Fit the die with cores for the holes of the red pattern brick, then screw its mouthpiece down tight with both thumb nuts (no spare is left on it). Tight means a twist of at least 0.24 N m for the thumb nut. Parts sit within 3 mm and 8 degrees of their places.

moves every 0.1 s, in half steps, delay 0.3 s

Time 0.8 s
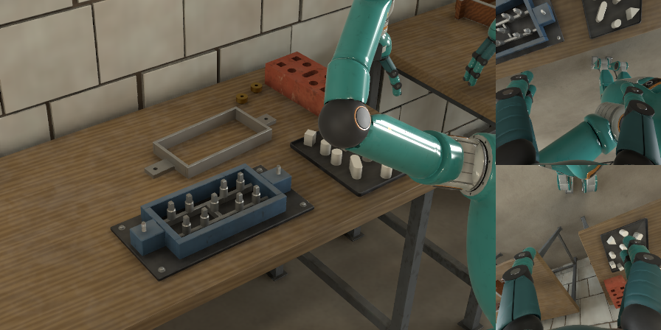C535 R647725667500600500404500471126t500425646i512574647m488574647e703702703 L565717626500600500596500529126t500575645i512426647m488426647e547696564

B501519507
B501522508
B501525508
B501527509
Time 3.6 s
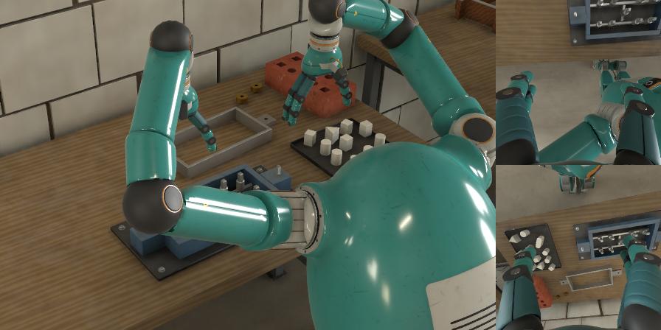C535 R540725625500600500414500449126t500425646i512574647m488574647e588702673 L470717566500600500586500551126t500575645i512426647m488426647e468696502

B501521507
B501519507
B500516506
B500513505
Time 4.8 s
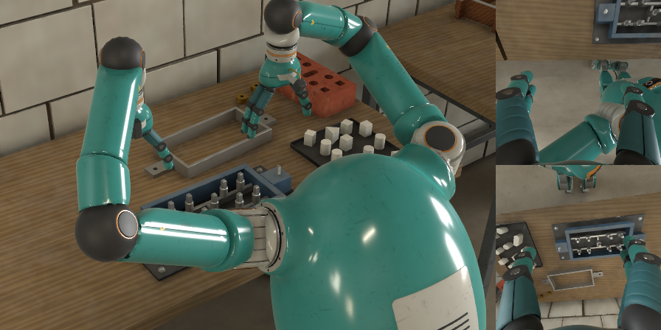C535 R520725614500600500416500445126t500425646i512574647m488574647e564702663 L453717551500600500584500555126t500575645i512426647m488426647e453696486

hold
hold
R503502503500504500500t500504500i500496500m500496500
R505502507500510500500t500512500i500488500m500488500e517488504
R508504512500518500500i500489500e533476506
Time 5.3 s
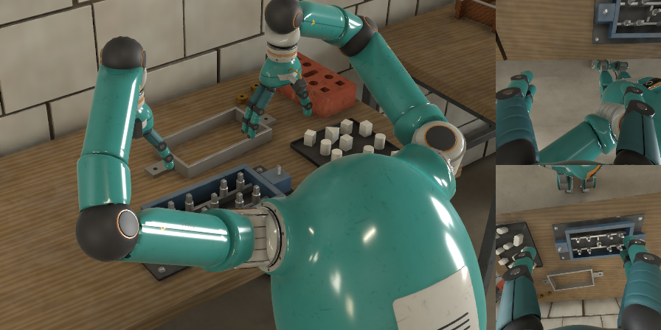C535 R521725614500600500416500445126t500425646i512574647m488574647e564702663 L453717551500600500584500555126t500575645i512426647m488426647e453696487

R512506517500524500500t500510499i500490499m500490499e546470506
R517510524500530500500t500507499i500490499m500489499e552474508
R520512526500536500500t500506500i500489500m500489500
R520508526500538500500t500506500i500488500m500488500
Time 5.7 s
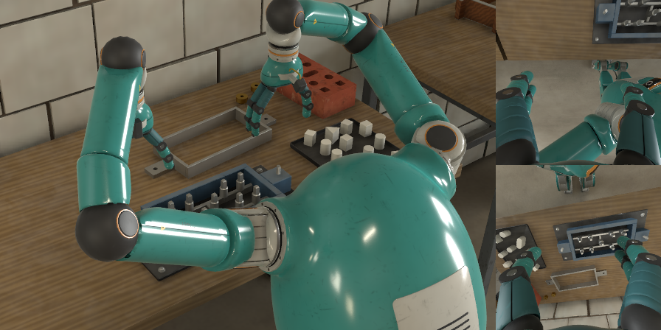C535 R522726615500600500412500452110t500435646i512563647m488563647e568700664 L453717551500600500584500555126t500575645i512426647m488426647e453695486

R520512526500538500500t500507500i500487500m500487500e547488509
R520510526500538500500t500508500i500488500m500488500e554476503
R521508525500538500500t500508500i500488500m500488500
R521510525500538500500t500508500i500488500m500488500
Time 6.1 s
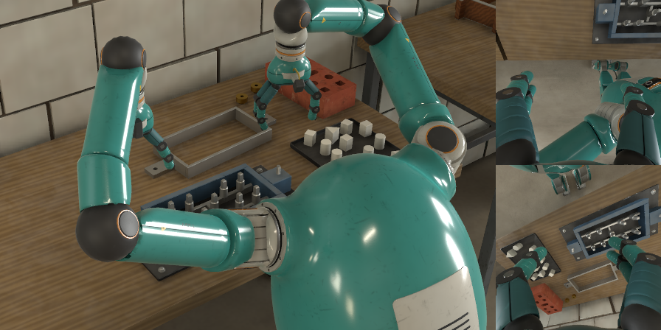C535 R526728620500600500403500475089t500443646i512550647m488550647e577697667 L453717551500600500584500555126t500575645i512426647m488426647e453696487

R520512526500536500500t500509500i500495500m500495500
R520512526500538500500t500509500i500495500m500495500e539500506
R521510525500538500500t500511500
R522510523500536500500t500503500i500496500m500496500
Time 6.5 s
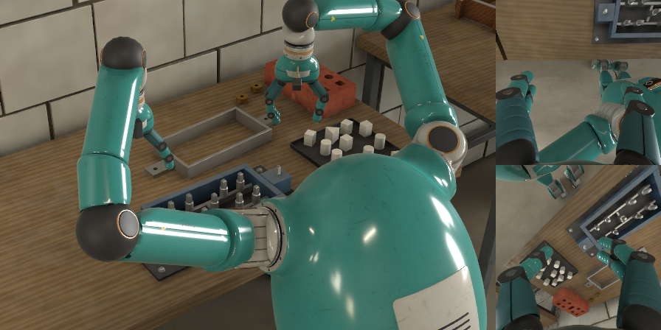C535 R531731626500600500400500507062t500454646i512534647m488534647e589694668 L453717551500600500584500555126t500575645i512426647m488426647e453696486

R522512523500536500500t500514497i500487497m500487497
R521512525500538500500t500502500i500499500m500499500
R518512525500538500500t500514497i500492498m500493498e536500500
R518512525500538500500t500498501i500506501m500506501
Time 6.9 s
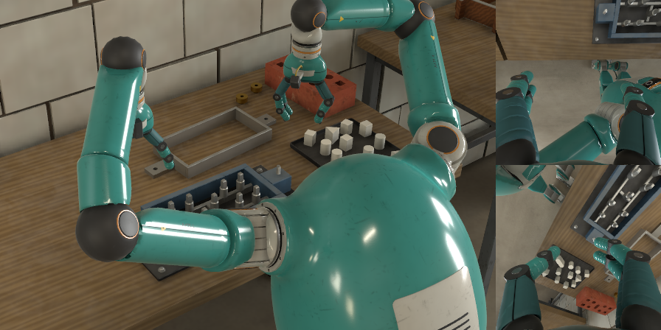C535 R535733632500600500406500534048t500464645i512530647m488530647e598695670 L453717551500600500584500555126t500575645i512426647m488426647e453696487

R520512523500538500500
R522514523500538500500
R522514523500538500500t500498501
R522514523500538500500
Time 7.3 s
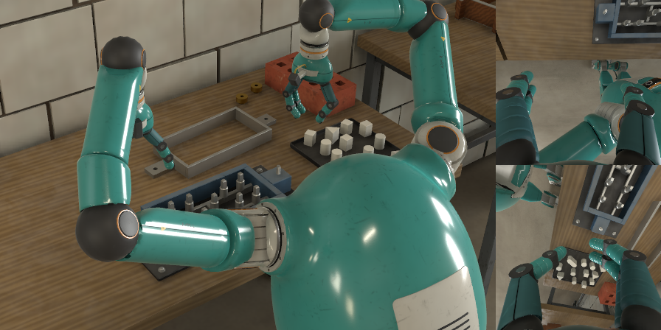C535 R539735637500600500418500557033t500474644i512524645m488524645e603695670 L453717551500600500584500555126t500575645i512426647m488426647e453696487

R521514522501538498500e534502496
R521514522501536498500
R521512522500536500500
R521514522500538500500
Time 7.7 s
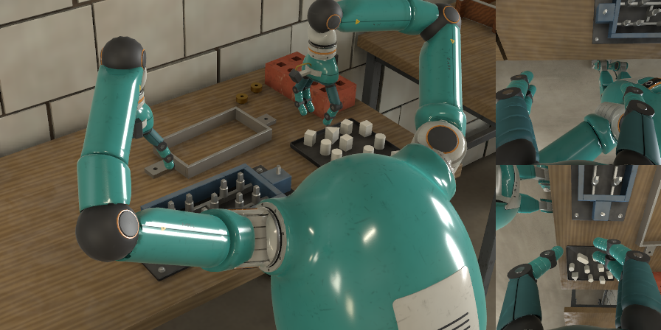C535 R544739642500600500440500580044t500468646i512530646m488530646e613697670 L453717552500600500584500555126t500575645i512426647m488426647e453696487

R521516522500538500500
R521516522500536500500
R521516522500536500500
R521516522500538500500e531502494
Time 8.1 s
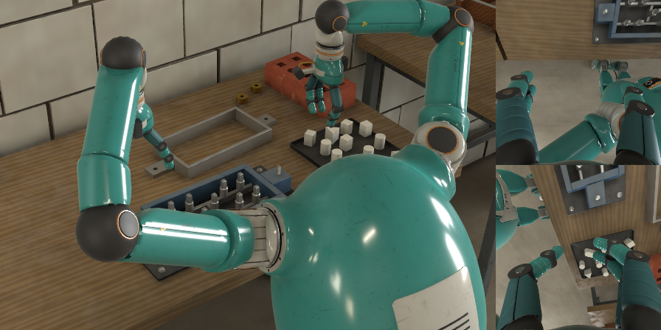C535 R549742647500600500465500594044t500468646i512530646m488530646e619699669 L453717551500600500584500555126t500575645i512426647m488426647e453696487

R521516522500538500500
R522516520500538500500
R522520520501538498500
R519518521502538501500
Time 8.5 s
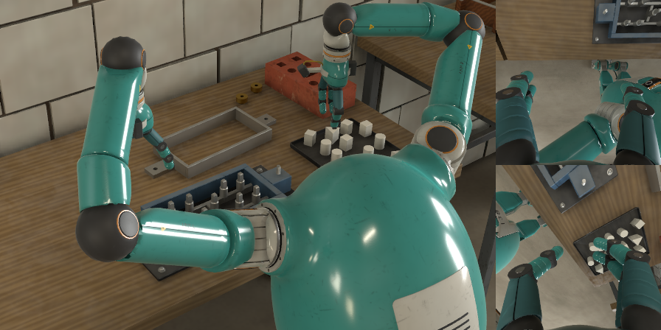C535 R553745651500600500488500599044t500468646i512530646m488530646e624700668 L453717551500600500584500555126t500575645i512426647m488426647e453695486

R519520521500538500500
R519520521500536500500
R518520519500536500500
R519520518500538500500
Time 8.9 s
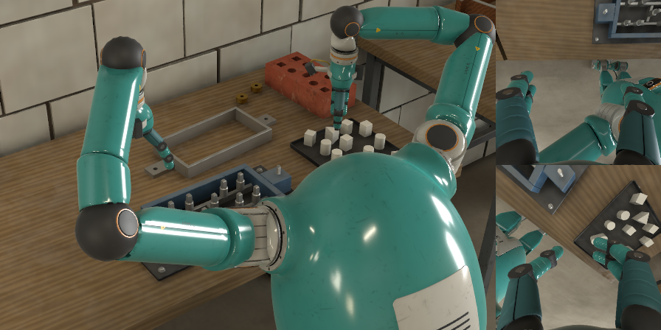C535 R557749656500600500517500599044t500468646i512530646m488530646e630702667 L453717552500600500584500555126t500575645i512426647m488426647e453695486

R521522519500538500500
R519524518500536500500
R519522518501536498500
R519522518501538498500
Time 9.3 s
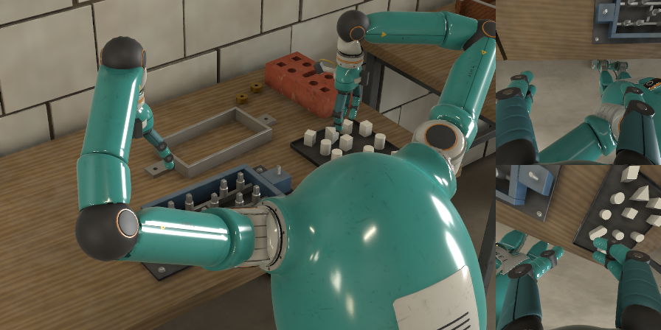C535 R561753660500600500544500590044t500468646i512530646m488530646e635704666 L453717551500600500584500555126t500575645i512426647m488426647e453695486

R518522519500538500500
R516526518500538500500
R516528515500538500500
R516528513502536501500
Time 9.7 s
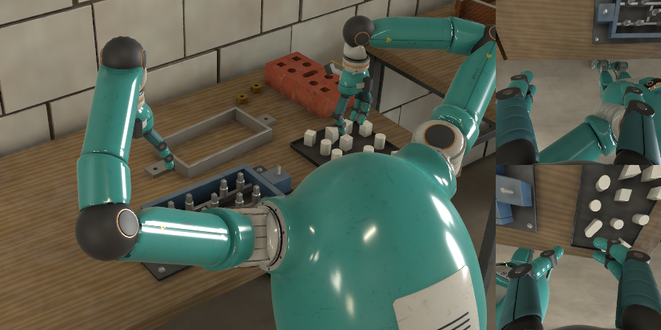C535 R565758664500600500567500574044t500468646i512530646m488530646e640706664 L453717551500600500584500555126t500575645i512426647m488426647e453695486

R514528511500536500500
R511528512500538500500
R511530512500538500500
R510530510500538500500
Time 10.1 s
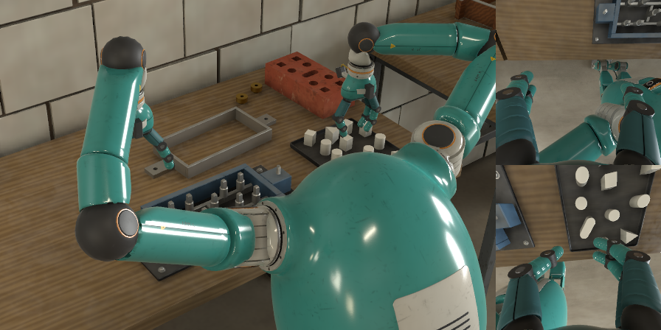C535 R569764667500600500585500553044t500468646i512530646m488530646e644709663 L453717552500600500584500555126t500575645i512426647m488426647e453695486

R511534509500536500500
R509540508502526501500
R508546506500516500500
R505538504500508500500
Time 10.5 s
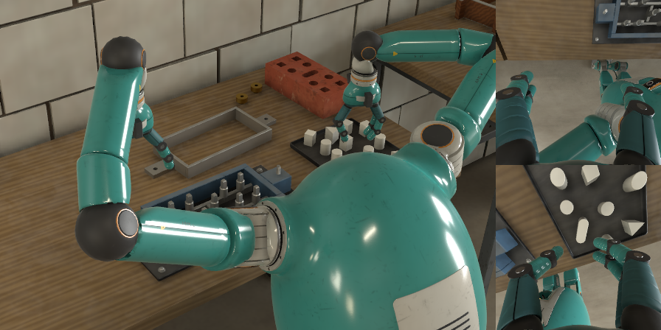C535 R571771670500600499596500526044t500468646i512530646m488530646e646711662 L453717551500600500584500555126t500575645i512426647m488426647e453695486

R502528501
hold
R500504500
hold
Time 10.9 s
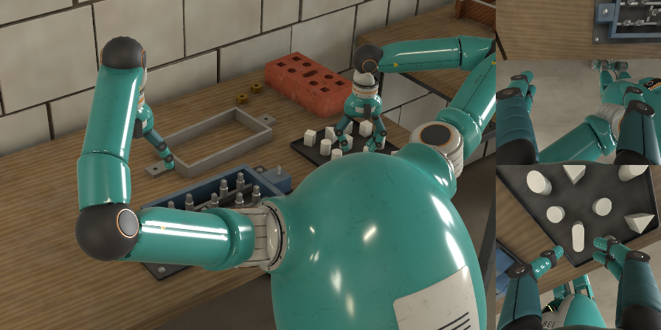C535 R573779671500600500599500512044t500468646i512530646m488530646e647713662 L453717552500600500584500555126t500575645i512426647m488426647e453695486

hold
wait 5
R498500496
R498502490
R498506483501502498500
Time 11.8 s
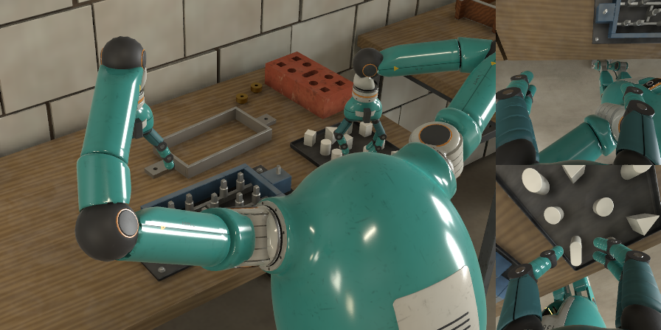C535 R573781671500600500599500512044t500468646i512530646m488530646e647713662 L453717551500600500584500555126t500575645i512426647m488426647e453695486

R498512478
R496522473500504500500
R497530475
R498532483500504500500
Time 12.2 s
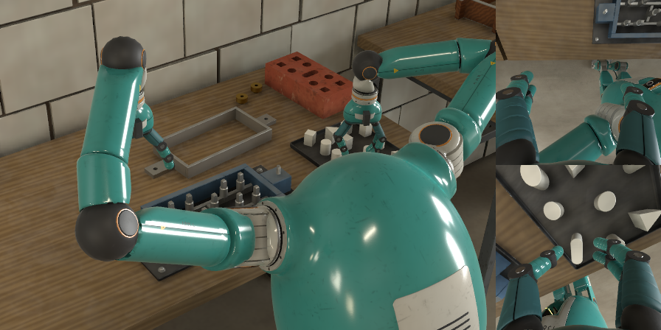C535 R573782669500600500599500512044t500468646i512530646m488530646e647713662 L453717551500600500584500555126t500575645i512426647m488426647e453695486

R500532490e495502503
R501526496
R500518500500502500500
R500510500
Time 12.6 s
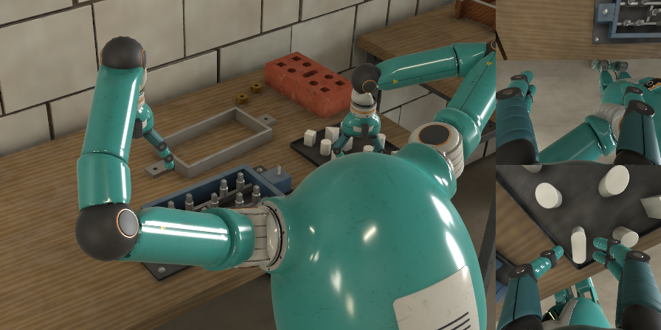C535 R572788664501600500600499509044t500468646i512530646m488530646e645714663 L453717551500600500584500555126t500575645i512426647m488426647e453695486

hold
hold
hold
Rt500506499i500496500m500496500
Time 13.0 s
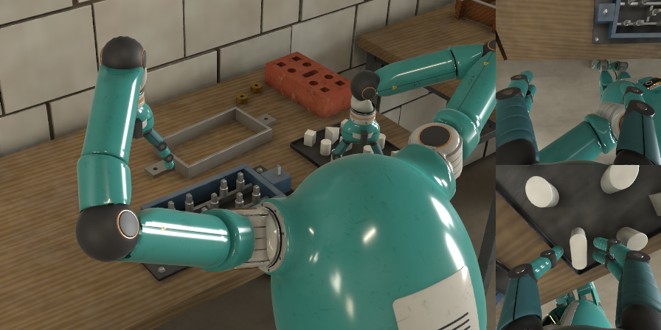C535 R572792664501600500600499508044t500468646i512530646m488530646e645715664 L453717551500600500584500555126t500575645i512426647m488426647e453696487

hold
Rt500505500i500496500m500496500
Rt500504500i500496500m500496500
Rt500504500i500496500m500496500
Rt500504500i500496500m500496500
Rt500504500i500496500m500496500
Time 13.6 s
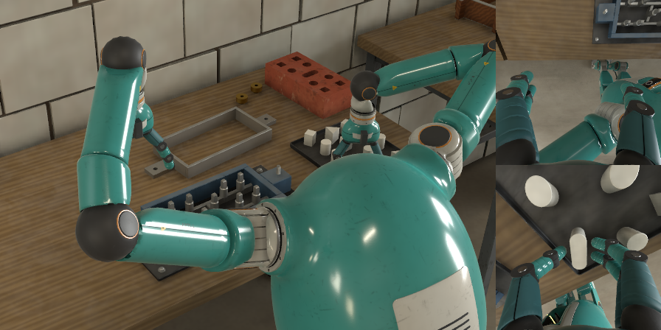C535 R572792664501600500600499508035t500474645i512527646m488526646e645715664 L453717551500600500584500555126t500575645i512426647m488426647e453696487

Rt500504500i500496500m500496500
Rt500504500i500496500m500496500
Rt500504500i500496500m500496500
Rt500502500i500496500m500496500
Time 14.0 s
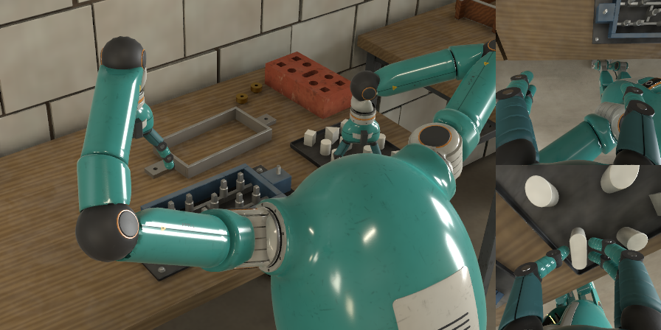C535 R572792664501600500600499508026t500478645i512522646m488522646e645715664 L453717551500600500584500555126t500575645i512426647m488426647e453696487

Rt500503499i500498499m500498499
Rt500511495i500493497m500493497
Rt500518492i500487495m500487495
Rt500520491i500485495m500485495
R500500500
hold
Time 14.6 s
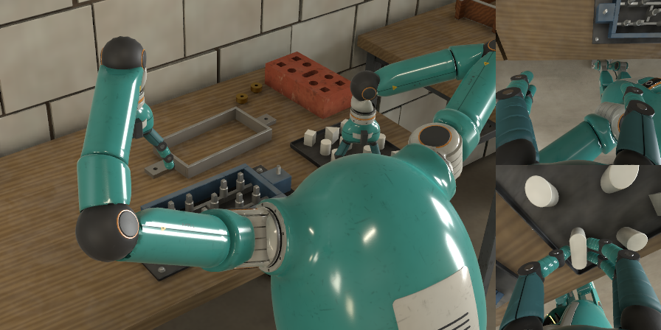C535 R572792664501600500600499508019t500482645i512518646m488518646e645715664 L453717551500600500584500555126t500575645i512426647m488426647e453696487

Ri500485494m500485494
hold
R500496500
R500486500
R498468499
R498448496
R493430497
